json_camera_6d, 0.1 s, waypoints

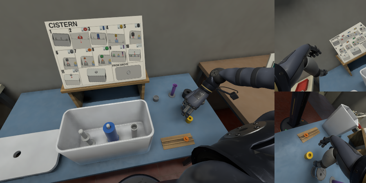R 288 108 664, 0 65 76, -84 41 -35, 62, tips 15 8 125, 24 85 125, 6 85 125, -10 40 66, -21 39 59. L -458 -8 227, 12 9 99, 8 99 -10, 65, tips 15 -7 124, 21 -87 125, 4 -86 125, -12 -87 122, -27 -88 110. Base. Head -26 49. Camera 669, 0 -65 -76
{"right": {"position": [0.288, 0.108, 0.664], "rotation": [0.539, 0.643, -0.544, -0.843, 0.409, -0.351], "gripper": 0.062, "thumb": [0.015, 0.008, 0.125], "index": [0.024, 0.085, 0.125], "middle": [0.006, 0.085, 0.125], "ring": [-0.010, 0.040, 0.066], "little": [-0.021, 0.039, 0.059]}, "left": {"position": [-0.458, -0.008, 0.227], "rotation": [0.989, -0.095, -0.111, 0.084, 0.992, -0.097], "gripper": 0.065, "thumb": [0.015, -0.007, 0.124], "index": [0.021, -0.087, 0.125], "middle": [0.004, -0.086, 0.125], "ring": [-0.012, -0.087, 0.122], "little": [-0.027, -0.088, 0.110]}, "base": [0.000, 0.000, 0.000], "head": [-0.452, 0.861]}

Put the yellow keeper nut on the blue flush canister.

{"right": {"position": [0.302, 0.130, 0.684], "rotation": [0.568, 0.629, -0.532, -0.823, 0.431, -0.370], "gripper": 0.062, "thumb": [0.015, 0.008, 0.125], "index": [0.024, 0.085, 0.125], "middle": [0.006, 0.085, 0.125], "ring": [-0.010, 0.040, 0.066], "little": [-0.021, 0.039, 0.057]}, "left": {"position": [-0.458, -0.008, 0.227], "rotation": [0.989, -0.095, -0.111, 0.085, 0.992, -0.097], "gripper": 0.065, "thumb": [0.015, -0.007, 0.124], "index": [0.021, -0.087, 0.126], "middle": [0.004, -0.087, 0.125], "ring": [-0.012, -0.087, 0.122], "little": [-0.028, -0.090, 0.109]}, "base": [0.000, 0.000, 0.000], "head": [-0.449, 0.861]}
